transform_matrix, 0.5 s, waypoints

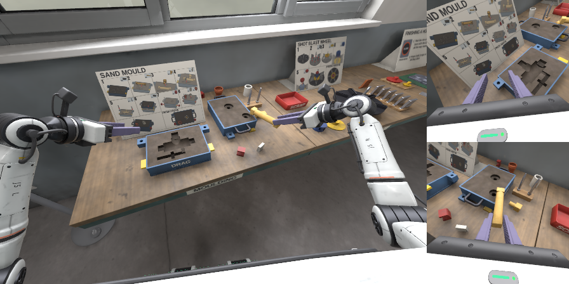R 609 -348 101, 62 45 -65, 59 -81 0, 29. L 566 264 153, 69 -32 -65, -42 -91 0, 60. Base. Head -6 48. Camera 148 -8 513, 66 -7 -75, -10 -99 0
right matrix: 0.522 0.590 0.616 0.609 0.385 -0.807 0.447 -0.348 0.761 0.004 -0.648 0.101; gripper: 0.029
left matrix: 0.588 -0.421 0.691 0.566 -0.272 -0.907 -0.322 0.264 0.762 0.001 -0.647 0.153; gripper: 0.060
base: 0.000 0.000 0.000
head: -0.104 0.846

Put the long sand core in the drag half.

right matrix: 0.204 0.947 0.250 0.589 0.610 -0.322 0.724 -0.145 0.766 0.005 -0.643 0.118; gripper: 0.021
left matrix: 0.587 -0.421 0.691 0.566 -0.272 -0.907 -0.322 0.264 0.763 0.001 -0.647 0.153
